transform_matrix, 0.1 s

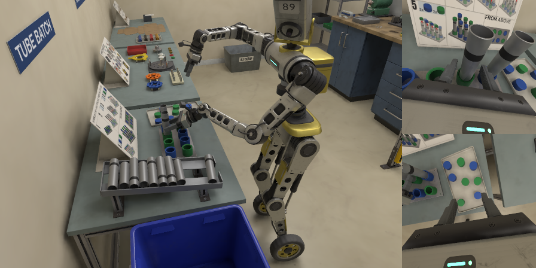R 473 -362 1067, 42 3 -91, 7 -100 0, 56. L 608 -56 916, 89 -18 -42, -20 -98 0, 53. Base. Camera 576 1165 1665, -9 -83 -55, -99 13 -4
right matrix: 0.906 0.066 0.418 0.473 0.058 -0.998 0.031 -0.362 0.419 -0.003 -0.908 1.067; gripper: 0.056
left matrix: 0.411 -0.199 0.890 0.608 -0.080 -0.980 -0.182 -0.056 0.908 0.003 -0.418 0.916; gripper: 0.053
base: 0.000 0.000 0.000

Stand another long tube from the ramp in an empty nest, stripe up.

right matrix: 0.906 0.066 0.418 0.473 0.059 -0.998 0.031 -0.362 0.420 -0.003 -0.908 1.067
left matrix: 0.413 -0.199 0.889 0.598 -0.084 -0.980 -0.180 -0.053 0.907 0.000 -0.421 0.919
